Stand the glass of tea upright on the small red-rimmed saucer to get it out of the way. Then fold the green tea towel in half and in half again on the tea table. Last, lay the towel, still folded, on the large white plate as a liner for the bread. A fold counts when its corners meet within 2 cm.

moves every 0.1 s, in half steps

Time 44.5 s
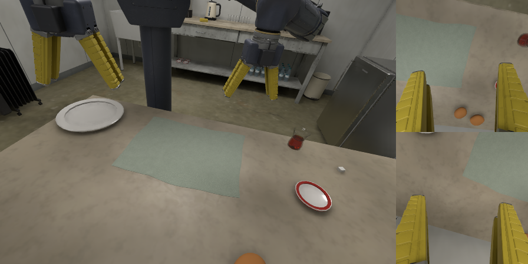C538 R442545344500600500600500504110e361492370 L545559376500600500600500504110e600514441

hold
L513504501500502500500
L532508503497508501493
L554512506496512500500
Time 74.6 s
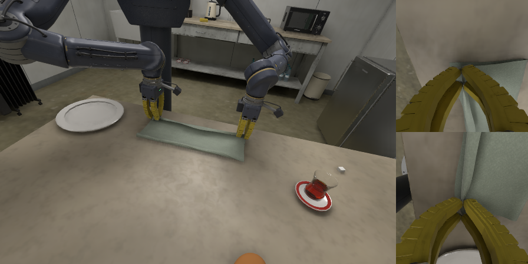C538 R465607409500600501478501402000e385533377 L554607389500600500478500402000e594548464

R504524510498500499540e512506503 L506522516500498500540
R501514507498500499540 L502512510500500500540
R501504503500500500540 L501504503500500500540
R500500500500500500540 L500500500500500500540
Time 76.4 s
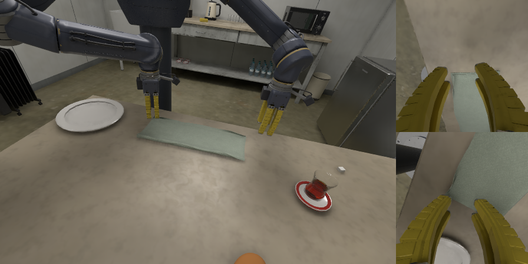C538 R463600406500600500527500404039e387519371 L571588380499600500479500402047e601536461

R490498483500440500500 L579442451e508462471
R490498483500440500496 L576444454
R490500483500440500500 L564454462
R490500483502440501496 L550464469
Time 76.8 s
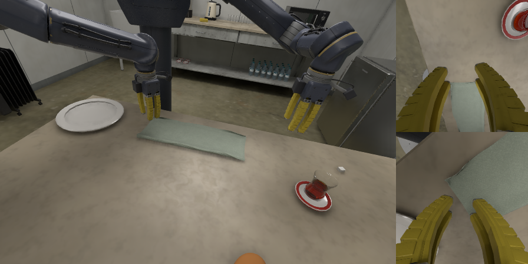C538 R461600403500600500563499422033e388510368 L586577371499600500479500402047e602528455

R492500483502440501500 L536474476
R492500483500440500496 L523484486
R493502486500442500500 L511492494
R494508489500448500500
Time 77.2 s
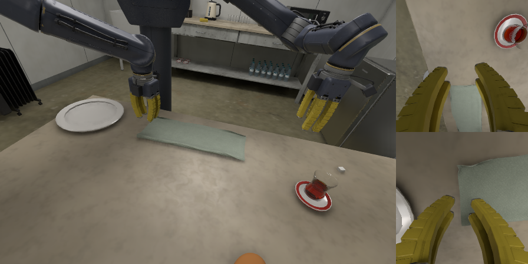C538 R459600399500600500593500464027e389502366 L593572367499600500479500402047e602525452

R495522491500468500500
R496530494
R497522497
hold
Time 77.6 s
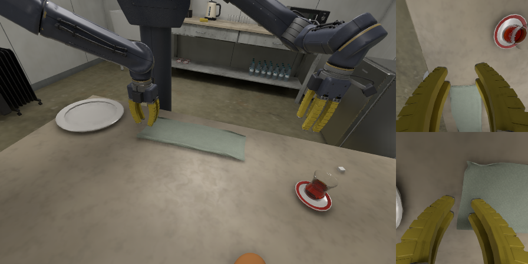C538 R458605397500600500597500478027e390503366 L593572367500600500479500402047e602525452

hold
hold
L485510504500500500480
L467522510500500500460
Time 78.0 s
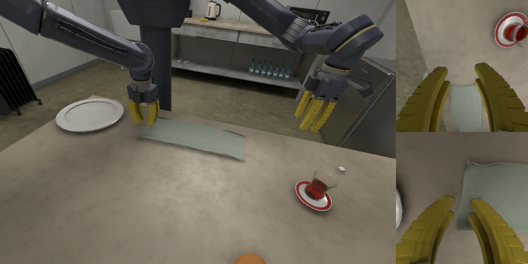C538 R458605397500600500597500477027e390503366 L591574368500600500479500402047e602526452

L449536517500502500460
L437544521500502500460
L426552525500500500460
L419556526500500500466e479544513
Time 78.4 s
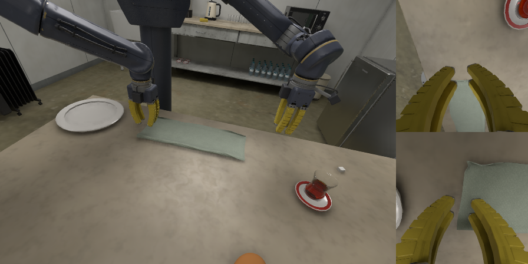C538 R458605397500600500597500477027e390503366 L576584373500600500478500402014e601532455

L416560529
L418560528
L424556526
L431556525
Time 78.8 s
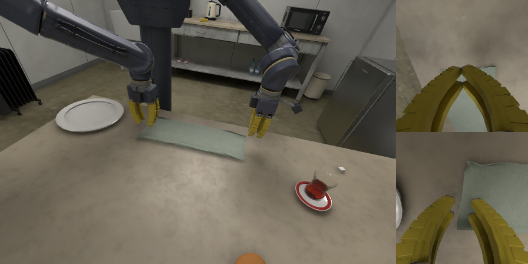C538 R458605397500600500597500477027e390503366 L559597379500600500478500402000e595541457

L448556519
L469554517
L486546518e485532520
L498538519
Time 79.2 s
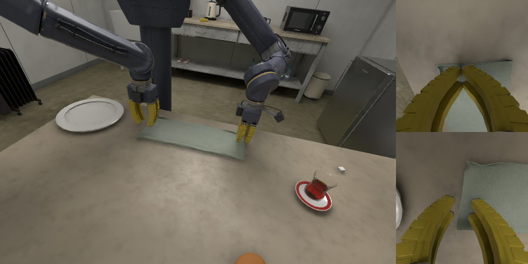C538 R458605397500600500597500477027e390503366 L552608383500600500478500402000e591549459

L505524524
L509510530
L509502534
L509502534
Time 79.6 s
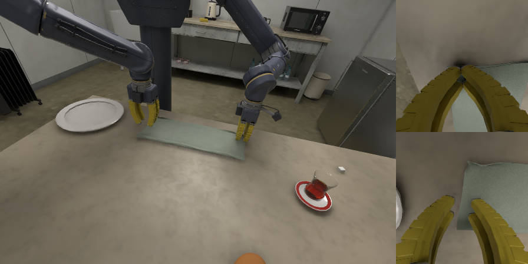C538 R458605397500600500597500477027e390503366 L554610389500600500478500402000e593550465

L507500534
L506498533
L506488527
L506476518
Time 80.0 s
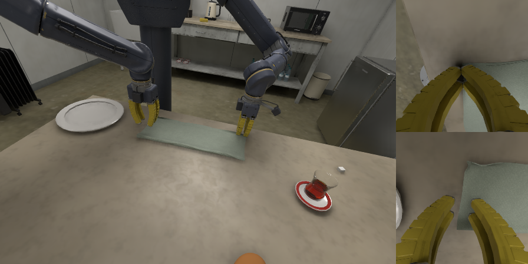C538 R458605397500600500597500477027e390503366 L555609396500600500478500402000e597548471

L511460505
L515448491
L526444474e512472481
L541448461
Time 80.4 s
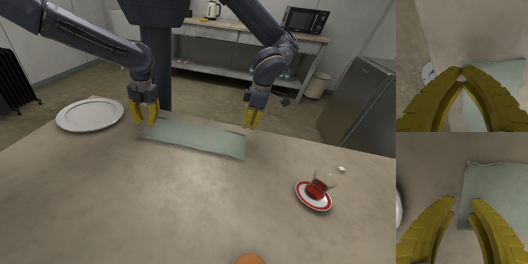C538 R458605397500600500597500477027e390503366 L560598393500600500478500402000e600542469

L556450450
L567450444
L571448445
L571446445
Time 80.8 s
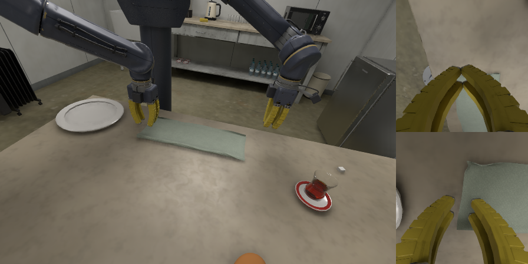C538 R458605397500600500597500477027e390503366 L575586381500600500478500402000e603535463

L570446447
L568448448
L558456455
L546464463e495484472
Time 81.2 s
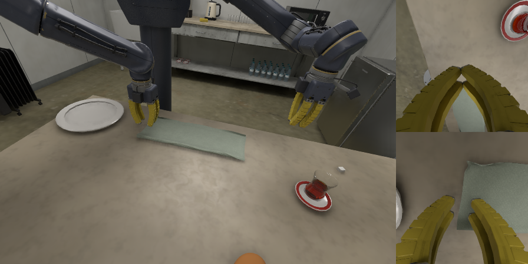C538 R458605397500600500597500477027e390503366 L589576370499600501478500402000e603527455

L533474473
L522484483
L512492492
hold
